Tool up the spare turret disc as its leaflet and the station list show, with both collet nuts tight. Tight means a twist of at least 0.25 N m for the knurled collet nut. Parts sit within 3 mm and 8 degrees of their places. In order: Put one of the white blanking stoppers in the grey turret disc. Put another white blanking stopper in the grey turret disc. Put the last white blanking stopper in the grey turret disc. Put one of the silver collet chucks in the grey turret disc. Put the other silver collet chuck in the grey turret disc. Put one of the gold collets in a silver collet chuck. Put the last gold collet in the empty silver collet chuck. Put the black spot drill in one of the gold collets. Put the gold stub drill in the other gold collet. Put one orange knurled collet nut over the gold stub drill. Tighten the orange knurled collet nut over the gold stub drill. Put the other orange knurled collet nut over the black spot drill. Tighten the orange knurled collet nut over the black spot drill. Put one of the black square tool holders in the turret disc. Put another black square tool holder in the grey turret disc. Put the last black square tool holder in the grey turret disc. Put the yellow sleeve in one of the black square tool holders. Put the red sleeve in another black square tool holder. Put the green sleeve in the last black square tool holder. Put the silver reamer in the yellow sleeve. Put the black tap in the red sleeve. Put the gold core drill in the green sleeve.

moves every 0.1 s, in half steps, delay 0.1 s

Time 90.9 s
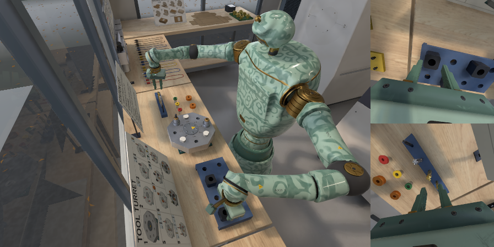C547 R452676496501600500400501506029e510634536 L535683309500600500472500596048e607616308

R495526513
R500508502
hold
hold
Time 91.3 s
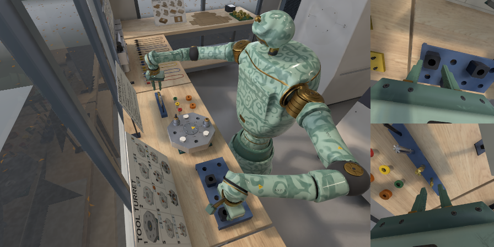C547 R449682501500600500400500506029e511636537 L535683309500600500472500596048e607616308

R502516500
R502532500
R502540500
R500540498
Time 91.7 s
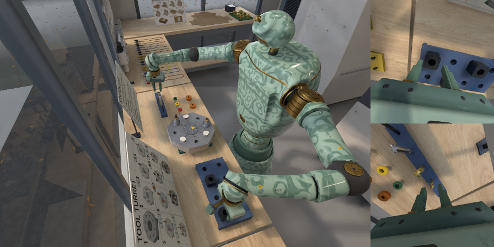C547 R450685501500600500400500506029e512638537 L535683309500600500472500596048e607616308

R500538500
R500532500
R502520500
hold
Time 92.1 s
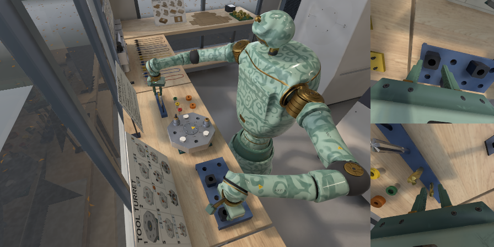C547 R449694500500600500400500506029e513642536 L535683309500600500472500596048e607616308

hold
hold
R500498500500500500471
hold
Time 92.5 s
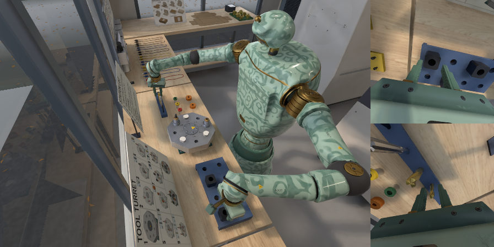C547 R450694500500600500400500506029e513642536 L535683309500600500472500596048e607616308

hold
hold
R502494500
R502474500
